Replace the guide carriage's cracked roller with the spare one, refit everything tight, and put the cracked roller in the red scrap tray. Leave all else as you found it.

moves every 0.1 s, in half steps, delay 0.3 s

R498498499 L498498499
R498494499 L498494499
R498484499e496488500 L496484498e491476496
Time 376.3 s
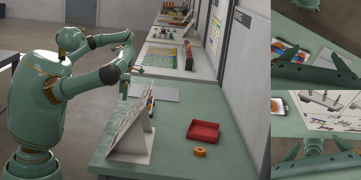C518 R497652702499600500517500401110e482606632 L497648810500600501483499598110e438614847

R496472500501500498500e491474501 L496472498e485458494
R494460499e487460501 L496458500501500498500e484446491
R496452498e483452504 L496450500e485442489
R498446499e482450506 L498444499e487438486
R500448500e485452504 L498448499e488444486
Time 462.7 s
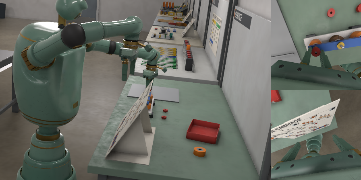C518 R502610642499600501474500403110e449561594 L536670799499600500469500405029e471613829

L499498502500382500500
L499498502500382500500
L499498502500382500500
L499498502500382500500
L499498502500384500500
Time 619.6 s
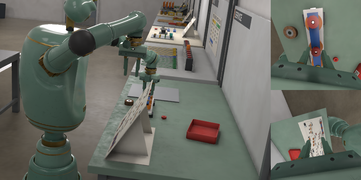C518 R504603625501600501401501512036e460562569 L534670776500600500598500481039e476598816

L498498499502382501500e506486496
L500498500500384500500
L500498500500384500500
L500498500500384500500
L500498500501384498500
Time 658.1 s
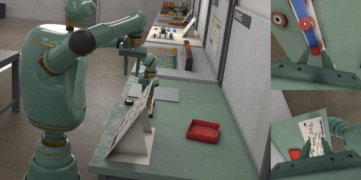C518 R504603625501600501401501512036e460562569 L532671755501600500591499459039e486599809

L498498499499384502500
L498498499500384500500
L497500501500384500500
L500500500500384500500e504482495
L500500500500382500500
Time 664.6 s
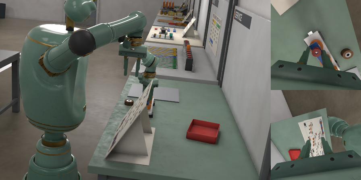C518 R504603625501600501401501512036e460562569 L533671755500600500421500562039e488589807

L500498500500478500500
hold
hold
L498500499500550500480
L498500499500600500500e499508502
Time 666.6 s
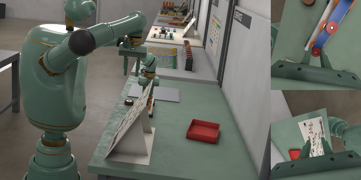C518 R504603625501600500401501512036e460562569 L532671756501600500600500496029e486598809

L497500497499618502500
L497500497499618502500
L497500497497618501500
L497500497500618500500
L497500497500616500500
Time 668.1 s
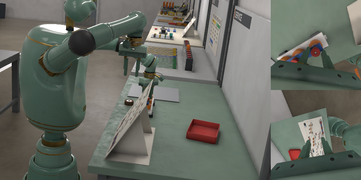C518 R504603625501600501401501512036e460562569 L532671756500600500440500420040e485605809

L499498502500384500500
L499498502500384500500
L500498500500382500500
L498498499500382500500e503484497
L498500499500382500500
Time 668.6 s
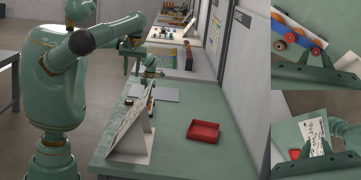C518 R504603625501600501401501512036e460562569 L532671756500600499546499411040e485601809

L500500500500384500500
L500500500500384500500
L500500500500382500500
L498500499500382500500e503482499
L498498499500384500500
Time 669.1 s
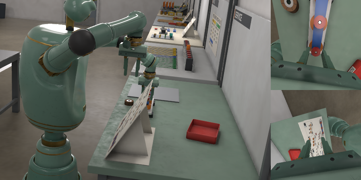C518 R504603625501600500401501512036e460562569 L532671755501600500600499501040e486598809

L500498500500382500500
L500498500500384500500
L499498502500384500500
L498500499500382500500
L498500499498384499500e505482493
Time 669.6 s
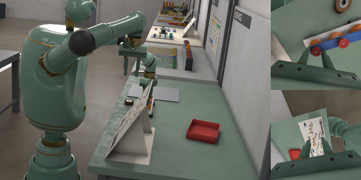C518 R504603625501600501401501512036e460562569 L532671755501600501543499590040e487594808

L498498499498384499500
L497498501500382500500
L499498502500398500480
L500500500500482500500
L498500499500568500500
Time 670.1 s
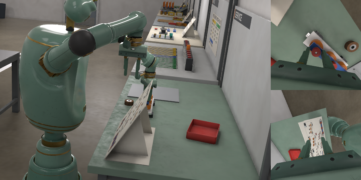C518 R504603625501600501401501512036e460562569 L532671756500600501438499579040e488590807

L499500497500608500500
L499500497500616500500
L499500497499618502500
L499500497499616502500e500508500
L499500497500616500500
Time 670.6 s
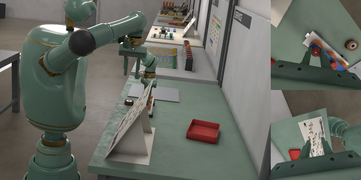C518 R504603625501600500401501512036e460562570 L532671756500600501482499598028e487592808

L499500497500616500500
L499500497500616500500
L499502497500614500500
L499502497498604499500
L500502500500590500500
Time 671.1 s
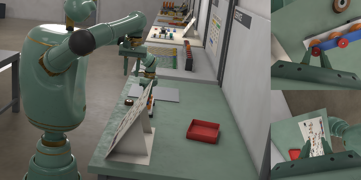C518 R504603625501600500401500512036e460562569 L532671755500600501579499561028e487595808

L500502500500586500490
L500500500500584500500
L500502500500582500500e500504500
L500502500500582500500
L500500500500584500500
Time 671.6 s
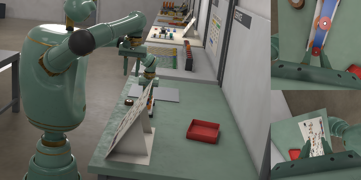C518 R504603625501600501401501512036e460562569 L532671755501600500598499478027e486599809

L501500498500584500500
L501500498500584500500
L501500498500584500500
L501500498500584500500
L501500498500580500500
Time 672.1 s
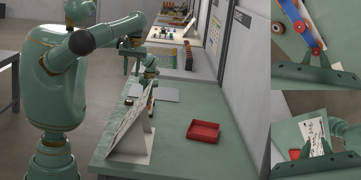C518 R504603625501600500401501512036e460562569 L531671756500600500554499416027e485601809

L500500500500468500500
hold
hold
hold
hold
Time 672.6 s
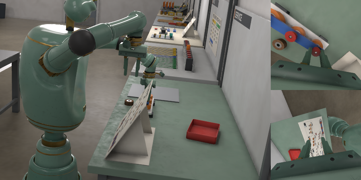C518 R504603625501600501401501512036e460562569 L532671756500600500538500408027e485602809

L499500497500498500517
hold
hold
hold
L499486502
L500466500
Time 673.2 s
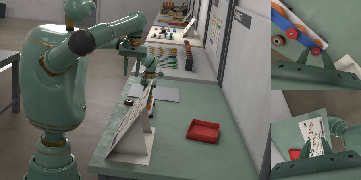C518 R504603625501600501401501512036e460562569 L532671756500600500539500408044e485602809

L492452514498500499528
L475448537
L457460564500500500500
L442486584
L436512594
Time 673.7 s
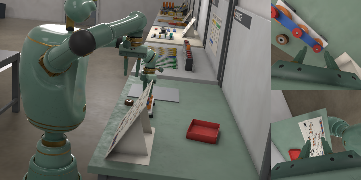C518 R504603625501600501401500512036e460562569 L529662759501600499539499408072e481598813

L437530597502498501500
L439546593
L443562582
L457574566
L471580547
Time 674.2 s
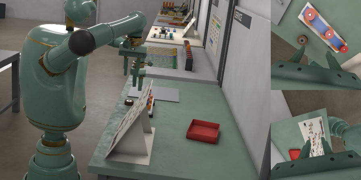C518 R504603625501600501401500512036e460562569 L513666784501600499540499408072e455599826

L483572525
L491552511
L497528503
hold
L500502500
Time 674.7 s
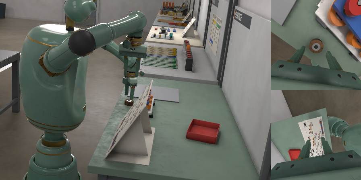C518 R504603625501600501401501512036e460562569 L506685795500600500540499408072e449600827

hold
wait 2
L505512498
L510528498
L507532499
L503528499
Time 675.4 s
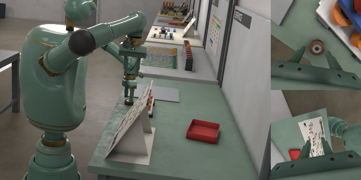C518 R504603625501600501401501512036e460562569 L506687795501600500540499408072e450601827

L498516499
hold
hold
hold
L500498500500500500470
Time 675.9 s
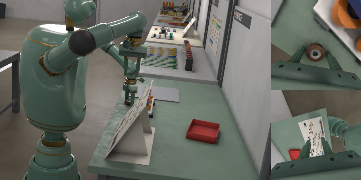C518 R504603625501600501401501512036e460562569 L507694794501600500540500408072e453603826

hold
hold
hold
L498490499
L498472499
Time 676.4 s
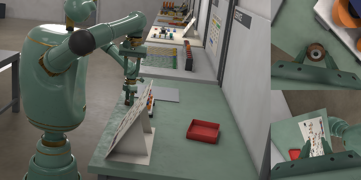C518 R504603625501600501401501512036e460562569 L507694794501600500540499408056e453603826

L502448501
L506424502
L517412507499500502500
L529408514
L542412524
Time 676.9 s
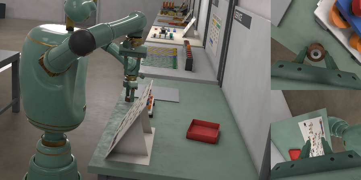C518 R504603625501600501401501512036e460562569 L508683795501600500540499408055e449600827

L555422534
L568434540
L576444546e553492488
L583458550e560488482
L588470553
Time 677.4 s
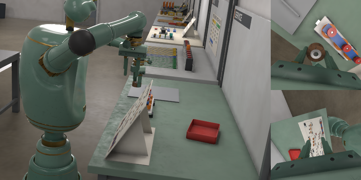C518 R504603625501600500401501512036e460562569 L520662802500600499540499408055e453598826

L583484550
L573494544
L555504534
L534508523
L519506512
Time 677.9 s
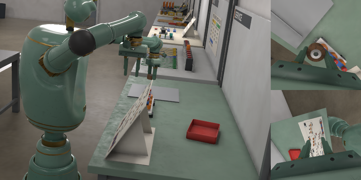C518 R504603625501600500401501512036e460562569 L542655816499600498540499408055e471597819

L507502505
hold
hold
B500500498
B500502490
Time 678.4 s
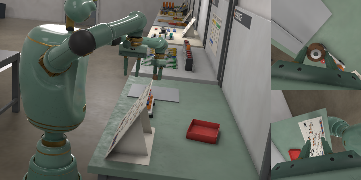C518 R504603625501600501401501512036e460562569 L548656819500600499540499408055e476597817

B499503479
B498505468
B498506458
B498508448
B498509440
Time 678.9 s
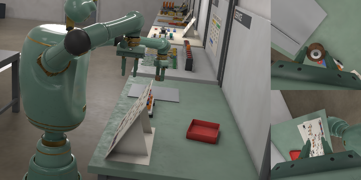C518 R500603621501600500402500517036e453562568 L554657812500600499535499406055e482597814

B498510434
B498511427
B497511423
B497512423
B497512422
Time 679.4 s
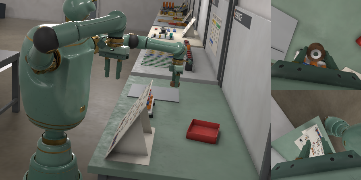C518 R481603608501600500408501540036e422562568 L578657781500600499512499401055e509597800

B497512422
B498511425
B498510431
B498509437
B498509444
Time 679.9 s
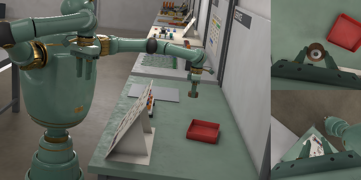C518 R453603599501600500424501565036e386562577 L597656736500600500482500402055e536597774

B498507453
B498505463
B499504474
B500503485
hold
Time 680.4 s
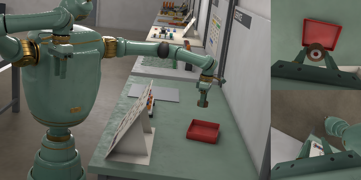C518 R434603598501600500438501579036e363562589 L602657704500600500463500407055e549597753

hold
hold
hold
hold
hold
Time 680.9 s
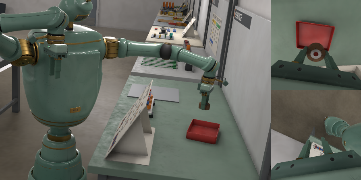C518 R431603598501600500440501580036e361562591 L602656699500600500461499408055e551597750

hold
hold
hold
L499514502
L499536506
L502562512500498500500
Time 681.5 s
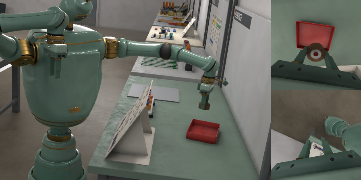C518 R431603598501600500440501580036e361562591 L602656700500600500461499408055e551597750

L504580517500496500500
L501590513
L499592508499498497500
L499582502499498497500
L498570499
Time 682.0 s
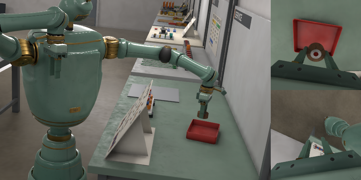C518 R432603598501600500440501580036e361562591 L602675702499600500463499407055e551604750

L499552502
L499534502
L500516500
hold
hold
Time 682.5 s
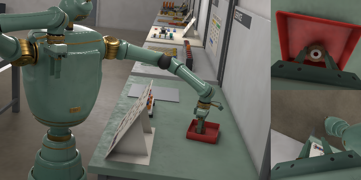C518 R432603598501600500440501580036e361562591 L602692703500600499464499407055e550611746

hold
L499498502500500500514
L499498502500500500513
hold
L498500499
L498496499
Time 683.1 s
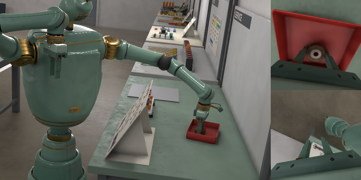C518 R431603598501600500440501580036e361562591 L602693703500600499463500407069e550611746

L498480499e503484503
L499462502
L499446502
L497436503500500500540
L493422501500500500540
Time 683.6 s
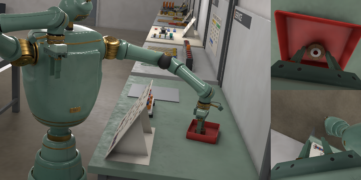C518 R432603598501600500440501580036e361562591 L602689703500600499463500407068e551609747

L487414501499500502533
L465414500
L441420501502500501500
L436434503
L441448505
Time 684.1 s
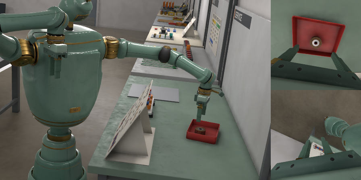C518 R432603598501600500440500580036e361562591 L598668703500600499463499407110e550601755

L457464504
L476476501
L489490500
L496496500
hold
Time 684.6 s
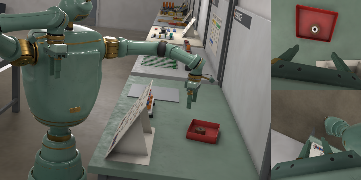C518 R431603598501600500440500580036e361562591 L585655703501600500464500407110e547597764

hold
hold
hold
hold
hold
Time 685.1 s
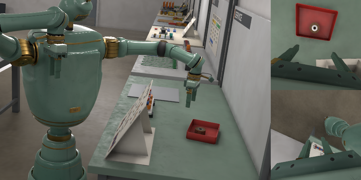C518 R431603598501600500440501580036e361562591 L585655703500600500463500407110e547597764

hold
hold
hold
hold
hold
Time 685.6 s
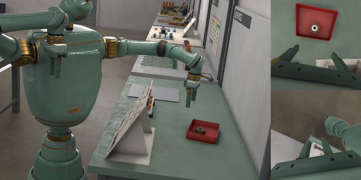C518 R431603598501600500440501580036e361562591 L585655703500600500463500407110e547597764

done
